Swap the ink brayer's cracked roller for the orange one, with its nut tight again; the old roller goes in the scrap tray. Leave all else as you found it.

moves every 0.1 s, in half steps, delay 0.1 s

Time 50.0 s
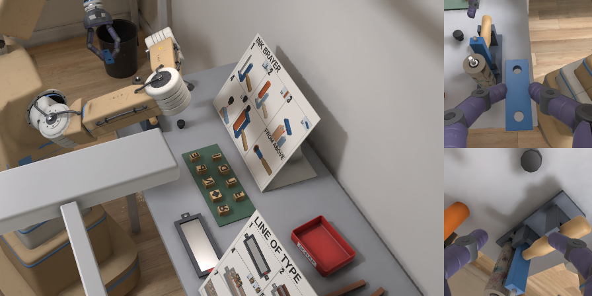C548 R464787567486594531455522413060t500462646i500538647e475715491 L416770596529570435408501460017t500517645i500483646e338698638

R473484507514530520500 L496498501
R471484507514528522500
R471484507512528524500
R469486508512528524500e503518473
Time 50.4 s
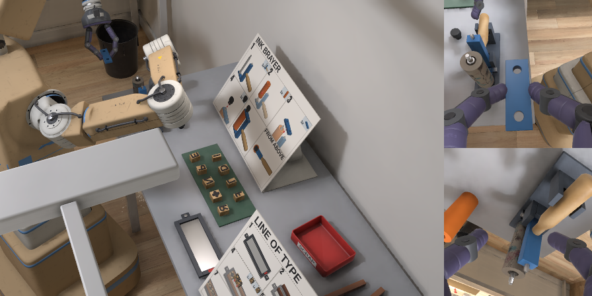C548 R458783569480587545432521430060t500462646i500538647e477720483 L415770597528571435408500460017t500517645i500483646e338697638

R469490510512526524500e504518475
R469492510513526526500
R471494509511526527500
R471496509511524527500
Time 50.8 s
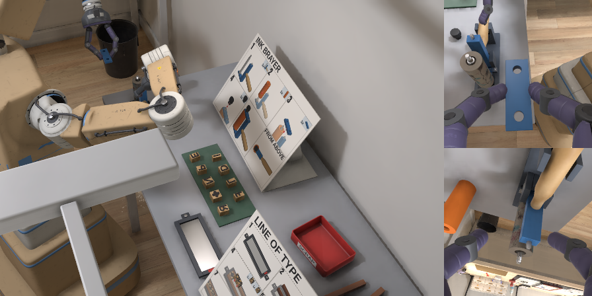C548 R453782572476580555418514444060t500462646i500538647e478723478 L415770597528571435408500460017t500517645i500483646e338697638

R470502515510520525500
R471514521508518521500
R473526529504512513500
R476534535
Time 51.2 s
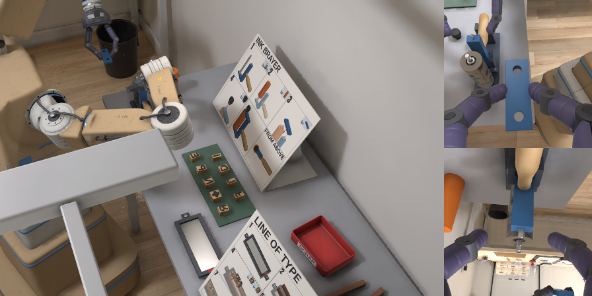C548 R447783575472572563409502458060t500462646i500538647e479729476 L415770596528571435408500460017t500517645i500483646e338697638

R478538536502502502500
R480540538
R483532531
R488524523
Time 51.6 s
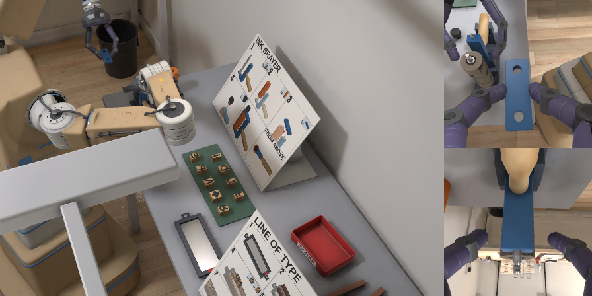C548 R443792583471570565408499460060t500462646i500538647e480734487 L415770597528571435408500460017t500517645i500483646e338697638

R492512512
R495504505
hold
R498498498
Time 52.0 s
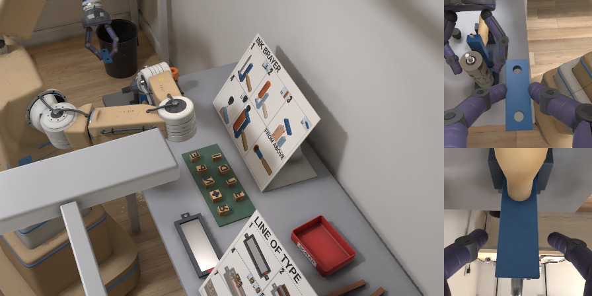C548 R442795586472570565408500460060t500462646i500538647e480735489 L415770597528571435408500460017t500517645i500483646e338697638

Rt500501500i500499500
Rt500505500i500495500
hold
Rt500505500i500495500
Rt500505500i500495500
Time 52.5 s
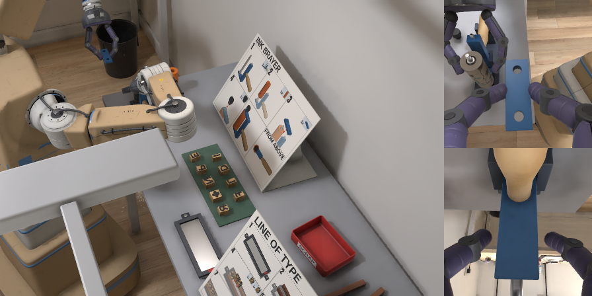C548 R442795586472570565408500460052t500466646i500534647e481735489 L415770597528571435408500460017t500517645i500483646e338697638

Rt500505500i500495500
Rt500505500i500495500
Rt500505500i500495500
Rt500505500i500495500
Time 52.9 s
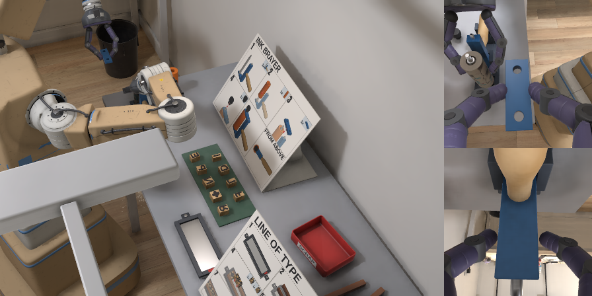C548 R442795586472570565408500460040t500472646i500529647e480735489 L415770597528571435408500460017t500517645i500483646e338697638

Rt500505500i500495500
Rt500501500i500498500
R498490498t500511496i500484495
R498480498t500522491i500469487
R498458500t500529487i500460480e496472501
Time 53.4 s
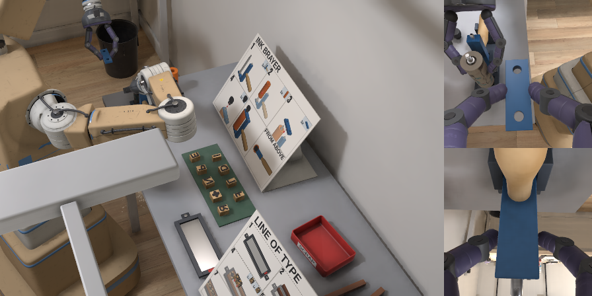C548 R442794586472570565408500460034t500475646i500525647e480735489 L415770597528571435408500460017t500517645i500483646e338697638

R498432502t500527488
R496406501t500528488
R496392499
R496384499t500527488
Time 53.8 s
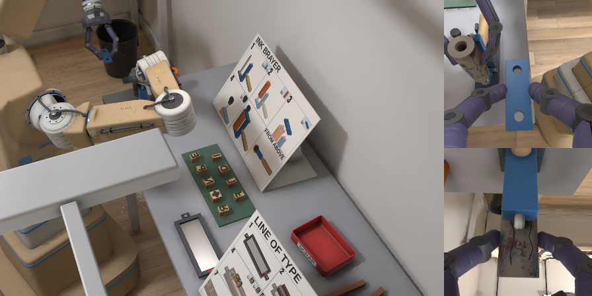C548 R442782586472570565408500461031t500477645i500524646e479727488 L415770597528571435408500460017t500517645i500483646e338697638

R498382500e479438498
R511386492500508500500
R528394475500520500500
R544408460500530500500
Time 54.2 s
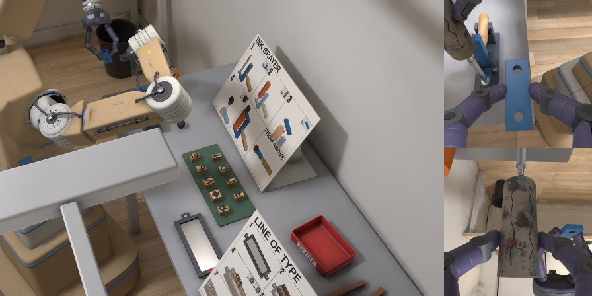C548 R443759585473570566407500462030t500477645i500524646e475715485 L415770597528571435408500460017t500517645i500483646e338697638

R554426450500536500500
R559438445500540500500
R564444440498540500500
R570448439498540500500e479486453
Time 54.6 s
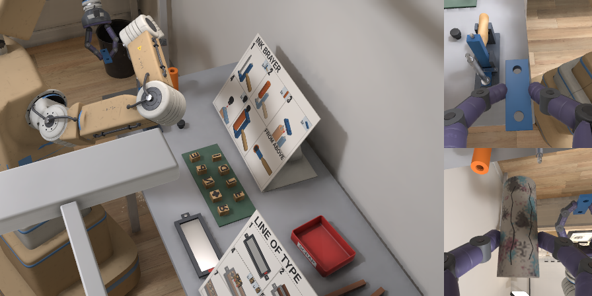C548 R455742574492570571401500489030t500477645i500524646e471709472 L415770596528571435408500460017t500517645i500483646e338697638

R578456435500542498500e482490456
R582466435500542498500e485496462
R588472434498540498500e488500468
R590482435498538500500e484498468
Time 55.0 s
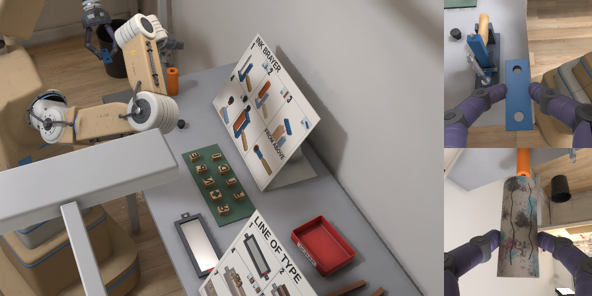C548 R470734563509570571401500513030t500477645i500524646e468708465 L415769596528571435408500460017t500517645i500483646e338697638

R588486435498538498500e487500472
R590486433500538498500e490502475
R589488431500536498500e488498478
R589490429498536498500e490500479
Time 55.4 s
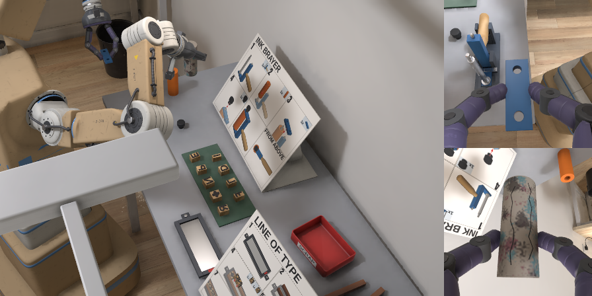C548 R489731550527570566408499538030t500477645i500524646e466709458 L416770596528571435408500460017t500517645i500483646e338698638

R589496427498536498500e493502483
R591502429498536498500e494502487
R591506431498536498500e494502491
R591508431498536498500e497502494
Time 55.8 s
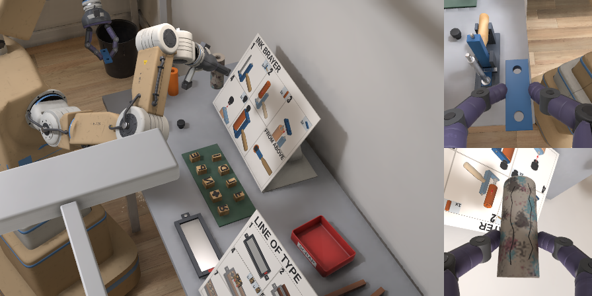C548 R511731533543571556421499562030t500477645i500524646e463710453 L415770596528571435408500460017t500517645i500483646e338698638

R589510431500536498500e502506498
R587516430499536496500e506508499
R585520428497536496500e509512504
R582522426498536498500e511512506
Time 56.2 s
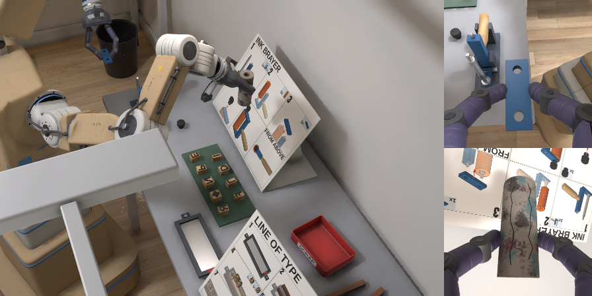C548 R527733521554571546436498577030t500477645i500524646e463711453 L416770596528571435408500460017t500517645i500483646e338697638

R580526423498536498500e511512506
R579530421498536498500e509512506
R577536419498536498500e510512508
R573536420498536498500e512514512
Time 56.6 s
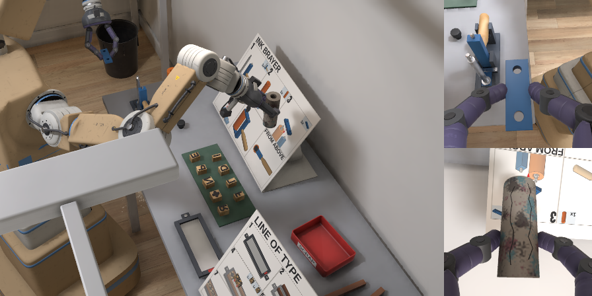C548 R544739505563571532456499590030t500477645i500524646e465713453 L416770596528571435408500460017t500517645i500483646e338697638

R569538421498538498500e517518515
R566544417498538498500
R560546416498538498500
R554552413497538496500
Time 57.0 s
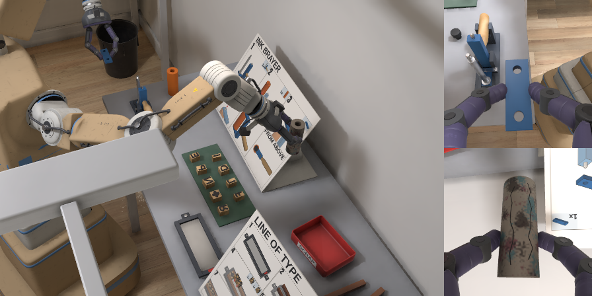C548 R559747489568571515480499598030t500477645i500524646e468716456 L416770596528571435408500460017t500517645i500483646e338697638

R546558415497538496500
R537564414498538498500
R529568413498540498500
R521572413498540498500
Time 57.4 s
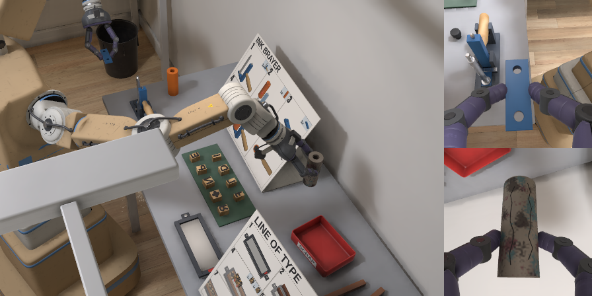C548 R570760471570571497506499600030t500477645i500524646e471721458 L416770596528571435408500460017t500517645i500483646e338697638

R516574418498538498500
R512576431498532498500
R506574452498522498500
R499560472498512500500
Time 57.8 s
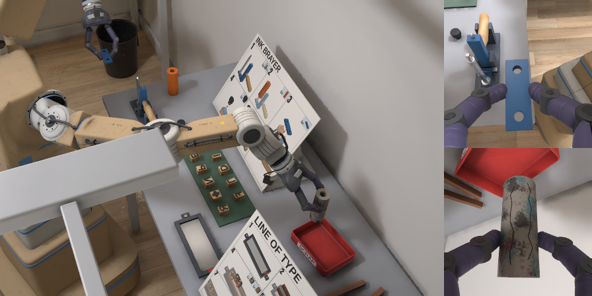C548 R575777454567571477533499594030t500477645i500524646e475729461 L416770596528571435408500460017t500517645i500483646e338697638

R497542484498506500500
R495518497
R494504499
R494498499
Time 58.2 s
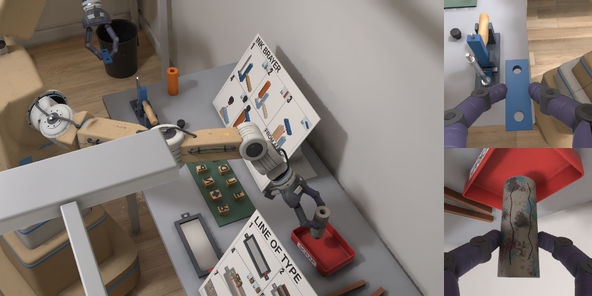C548 R576785451566571474537500593030t500477645i500524646e475732461 L416770596528571435408500460017t500517645i500483646e338697638

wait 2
Lt500474488i500538477
hold
R492494501
hold
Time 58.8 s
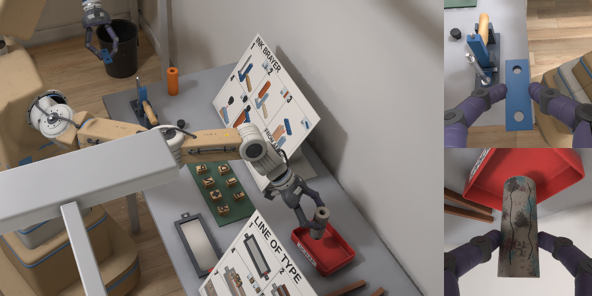C548 R575786451566571474537500593030t500477645i500524646e475732461 L416770596528571435408500460017t500517645i500483646e338697638

R492494501
hold
hold
R494502501
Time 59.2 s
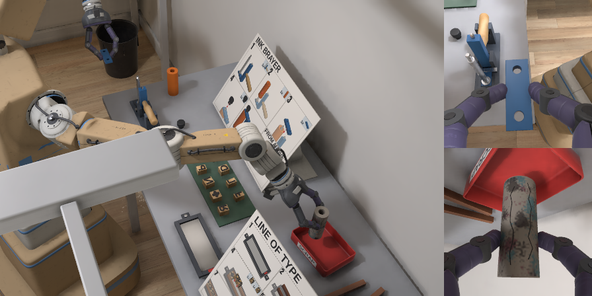C548 R575786451566571474537500593030t500477645i500524646e475732460 L416770596528571435408500460017t500517645i500483646e338697638

R494514501
R494532499
R495542497
R496540499
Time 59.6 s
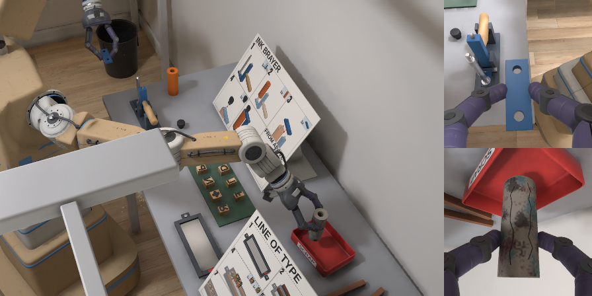C548 R575789451565571474537500593030t500477645i500524646e475733460 L415770596528571435408500460017t500517645i500483646e338697638

R496530501
R494518501
R494512499
R494504499
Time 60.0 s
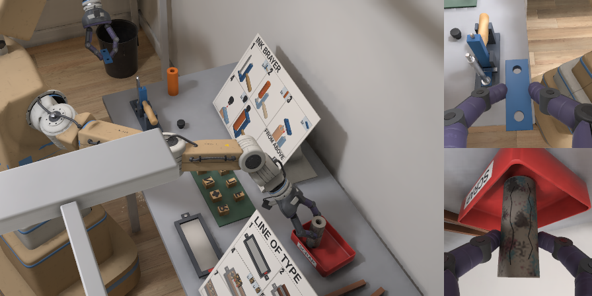C548 R575798451566571474537500593030t500477645i500524646e475737459 L416770596528571435408500460017t500517645i500484646e338697638

hold
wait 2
R496498501t500514495i500478492
Rt500501500i500499500
Rt500498500i500502500
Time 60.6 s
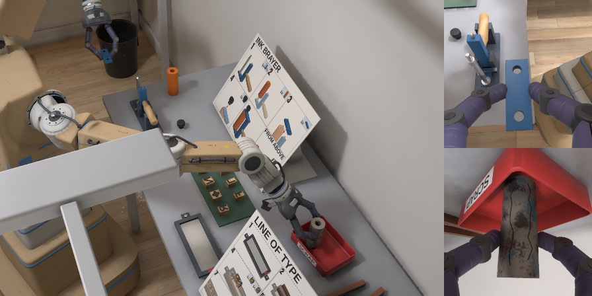C548 R575798451566571474537500593033t500476646i500525646e475737459 L415770596528571435408500460017t500517645i500484646e338697638

Rt500496500i500504500
Rt500490500i500510500
Rt500484500i500515500
Rt500488500i500511500
Rt500495500
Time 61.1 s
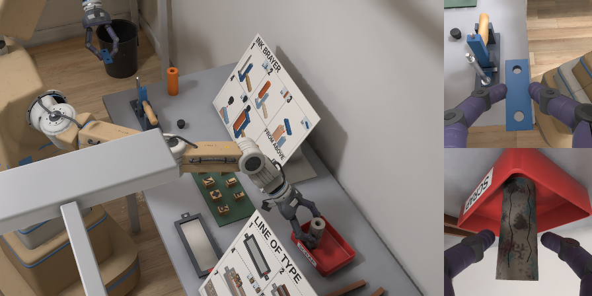C548 R575798451566571474537500593051t500466646i500534646e475737459 L416770596528571435408500460017t500517645i500484646e338697638

Ri500501500
hold
R494490501
R488480502
R481462505
